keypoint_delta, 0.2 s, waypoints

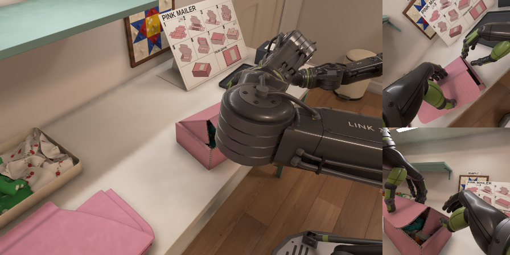R 209 460 736, -78 56 -27, -61 -62 48, 19, tips 16 30 124, 21 64 125, 3 64 125, -13 72 121, -28 62 109. L 162 441 638, 0 100 -1, 63 -1 -78, 69, tips 15 -5 124, 21 -89 126, 4 -89 125, -13 -89 122, -28 -89 109. Base. Camera 596, 0 64 77, 100 0 0

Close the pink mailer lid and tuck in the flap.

R501478539569538460507530504t500483500i500518500m501517500r500514500l500522500 L499500500498500504504500497t501500499i500500500m500501500r500500500l500498500 B500500500
